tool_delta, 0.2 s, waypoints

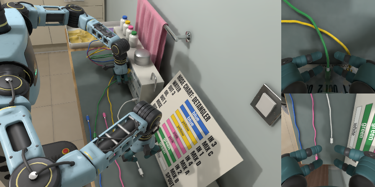R 65 679 385, 0 100 0, 94 0 34, 24, tips 19 -20 109, 19 20 109, -19 20 109, -19 -20 109. L -30 771 872, 3 100 1, -32 0 95, 24, tips 19 20 109, 19 -20 109, -19 -20 109, -19 20 109. Base. Camera 1590, 7 69 72, 99 -10 0

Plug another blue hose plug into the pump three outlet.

R500500500500500500500t500500500i500501499m500500500r500499499 L504500492500500500499t500500500i500500500m500500500r500500500 B500500500
